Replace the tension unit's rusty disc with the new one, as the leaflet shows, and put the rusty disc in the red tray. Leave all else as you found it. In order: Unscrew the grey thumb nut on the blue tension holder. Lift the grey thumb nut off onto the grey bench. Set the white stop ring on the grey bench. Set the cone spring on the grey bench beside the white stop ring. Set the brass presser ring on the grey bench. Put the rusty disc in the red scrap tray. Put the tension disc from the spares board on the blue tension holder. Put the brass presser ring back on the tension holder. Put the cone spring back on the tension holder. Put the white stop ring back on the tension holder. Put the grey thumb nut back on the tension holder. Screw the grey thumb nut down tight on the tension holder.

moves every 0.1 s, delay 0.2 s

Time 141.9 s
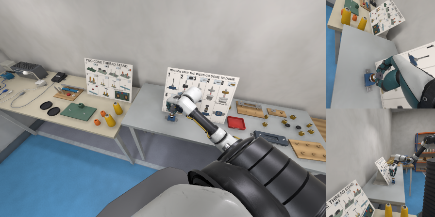C550 R512650373501600500435500576017t515531624i523562626m506564625r490543556l478542551e570620290 E468550

R500498500500481500500
R500498500500482500500
R499498500500482500500
R499498500500482500500
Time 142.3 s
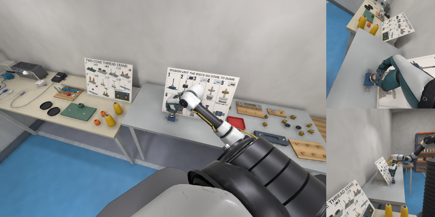C550 R512650373501600501418500557017t515531624i523562626m506564625r490543556l478542551e575615295 E468550

R500498501500481500500
R500499500499482500500
R499498500500482500500
R499498500500482500500t501518494i499489496m499490495
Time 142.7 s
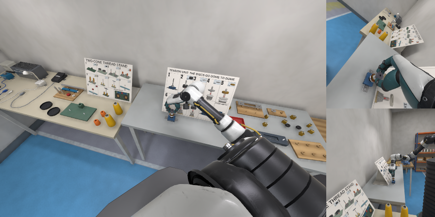C550 R512650373501600501406500534017t515531624i523562625m506564625r490543556l478542551e575612299 E468550

R499499500500482500500
R499499500500482500500
R499498500500482500500
R499498500500482500500
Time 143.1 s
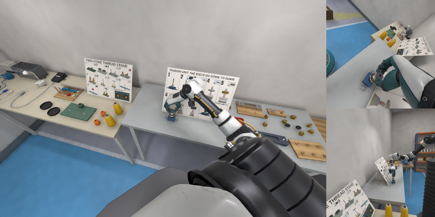C550 R512650373500600501400500509017t515530624i524561625m506564624r490543556l478542551e572611304 E468550

R499498500500482500500
R499498500500485500500
R499498500500489499500
R499498500500494499500
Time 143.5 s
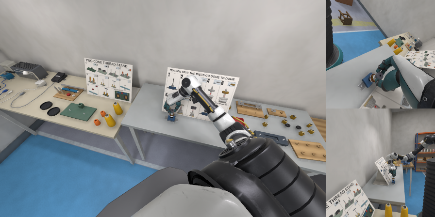C550 R512650374500600501401500484017t515530624i524561625m505563624r490543556l478542551e566612308 E468550

hold
hold
R499498500
R499497500t501519494m501492497
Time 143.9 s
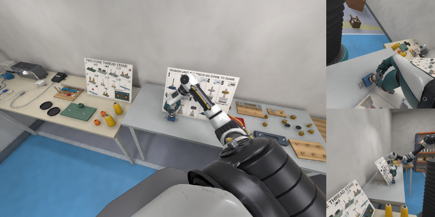C550 R512650374500600501404501474017t515530624i524561625m505563624r490543556l478542551e563612310 E468550

R499496500t501516495i498491497m501493497
R499495500t501518494i498490497m500492497
R499494500t501519494
R499492499
R500491499t502519494
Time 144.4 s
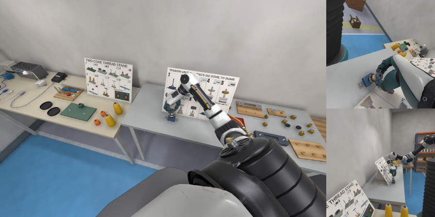C550 R512649374501600501403501474017t515530624i524561625m506564624r490543556l478542551e563612310 E468550

R500490499t503512497i498493498m500494498
R500490499
R500489498
R500492498t502513496
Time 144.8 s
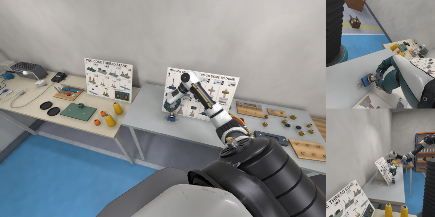C550 R512647374501600501403501474017t514530624i524561625m506564625r490543556l478542551e564611311 E468550

hold
hold
hold
R502499496500502500500
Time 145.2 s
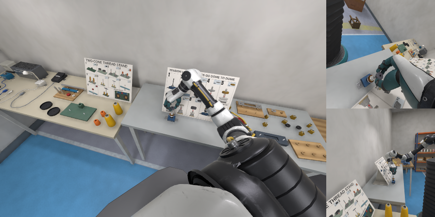C550 R512644374501600501403501474018t515530624i524561626m506564625r490543556l478542551e565610311 E468550

R506499493500505500500
R510499490500507500500
R511498489500507500500
R512498487500508500500
